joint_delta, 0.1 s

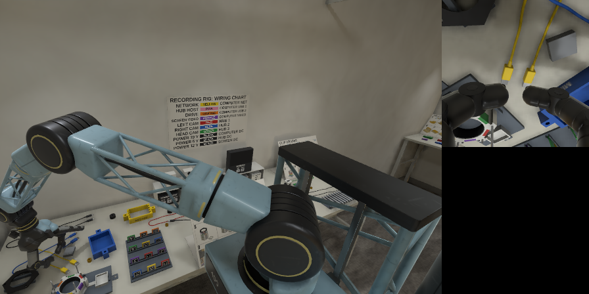R joints 42 72 -5 63 -6 53 84, 603 -602 880, -21 -3 -98, -54 -83 14, 14, tips 0 -20 158, 30 124 157, 0 18 160, -30 125 157. Torso joints 691. Base. Camera 330 223 1636, -44 -81 -39, -89 46 5

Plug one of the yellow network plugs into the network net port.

R500497500505500493501501t500500501i500500500m500500499r500500500 B500500500
